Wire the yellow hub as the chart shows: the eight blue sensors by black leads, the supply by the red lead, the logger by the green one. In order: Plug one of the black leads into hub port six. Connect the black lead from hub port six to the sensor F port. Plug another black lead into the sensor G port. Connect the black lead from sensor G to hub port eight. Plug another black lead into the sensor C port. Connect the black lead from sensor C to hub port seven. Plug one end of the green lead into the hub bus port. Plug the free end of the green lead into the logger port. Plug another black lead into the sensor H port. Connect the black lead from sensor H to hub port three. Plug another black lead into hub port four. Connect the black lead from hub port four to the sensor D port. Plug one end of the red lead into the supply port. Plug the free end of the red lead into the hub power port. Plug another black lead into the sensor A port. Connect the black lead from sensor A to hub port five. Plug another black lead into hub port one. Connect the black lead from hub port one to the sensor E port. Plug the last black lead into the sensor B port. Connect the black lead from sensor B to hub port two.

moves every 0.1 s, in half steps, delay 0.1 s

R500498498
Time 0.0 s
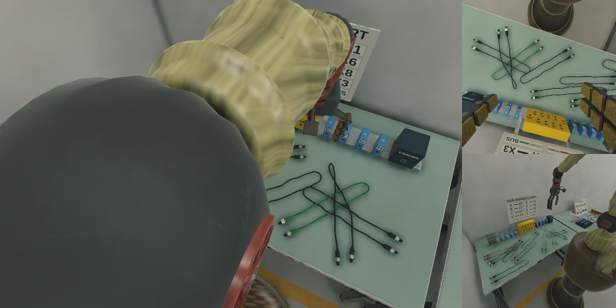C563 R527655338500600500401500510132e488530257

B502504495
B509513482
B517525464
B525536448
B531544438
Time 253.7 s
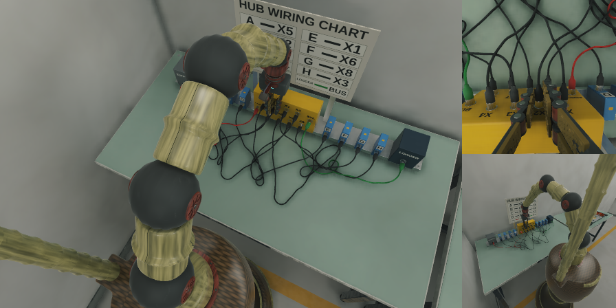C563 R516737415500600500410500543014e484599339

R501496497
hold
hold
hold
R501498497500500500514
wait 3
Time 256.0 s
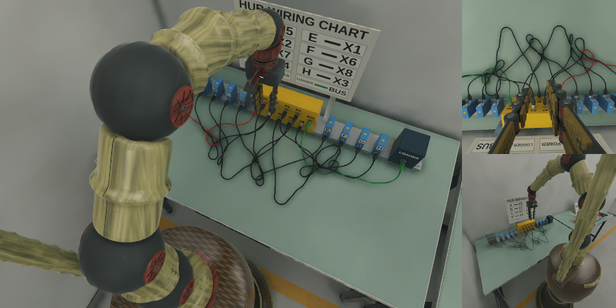C563 R507689387501600501410500543028e469567302

R478402416
R481410422
R486432440
R492454459
R497478481
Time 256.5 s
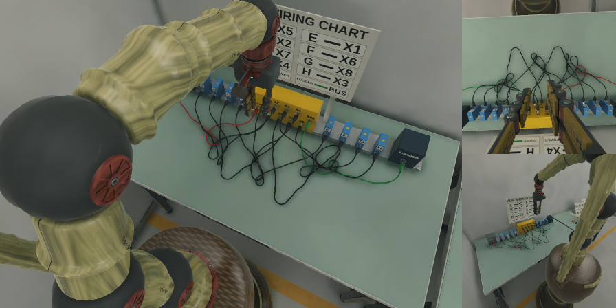C563 R502666366500600501410499543028e459558279

R501490493
hold
hold
hold
hold
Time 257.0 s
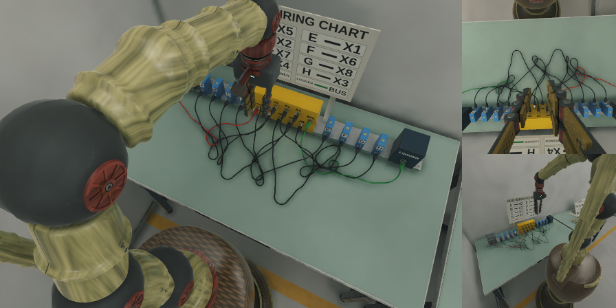C563 R502664365499600500410500543028e458557277

R500496496
R502496495
R502496495
hold
R500496496
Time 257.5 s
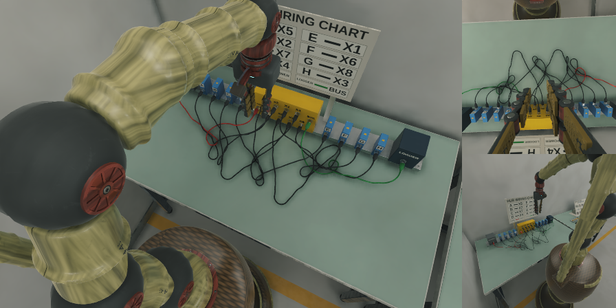C563 R502664365499600500410500543028e458557276

hold
hold
hold
hold
hold
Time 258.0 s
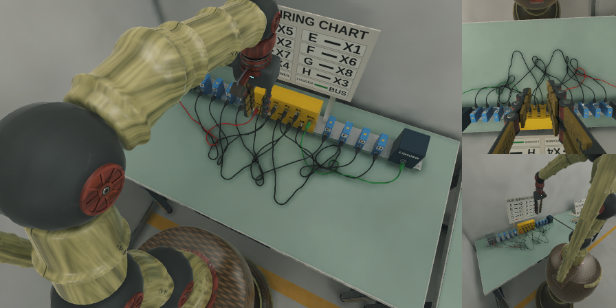C563 R501664365499600500410500543028e458557276

hold
hold
hold
hold
hold
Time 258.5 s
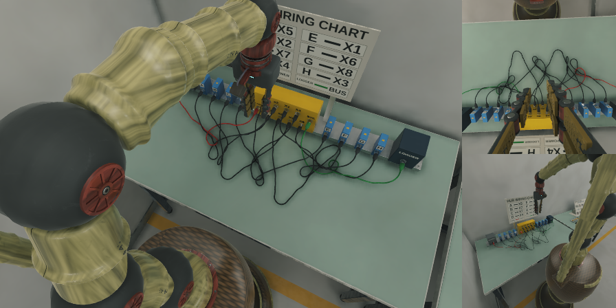C563 R501664365499600500410500543028e458557276

done
